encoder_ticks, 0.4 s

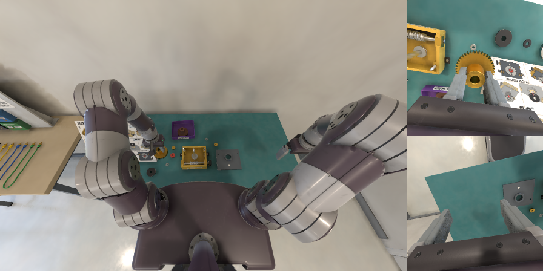R joints 45 -9 39 109 0 41 -45, 267 -391 305, 0 0 -100, 0 100 0, 94. L joints 11 16 38 108 -1 18 -9, 364 253 181, -1 1 -100, -3 100 1, 35. Torso joints 870. Base. Head 0 57. Camera 12 0 873, 54 0 -84, 0 -100 0
2558,1943,2494,3287,2052,2514,1535,94,2179,2231,2480,3274,2031,2258,1951,35,870,0,0,2048,2047,2697

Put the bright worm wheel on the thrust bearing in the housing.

2560,1943,2494,3287,2053,2514,1531,94,1973,2234,2459,3255,2046,2294,2142,29,870,0,0,2048,2047,2697
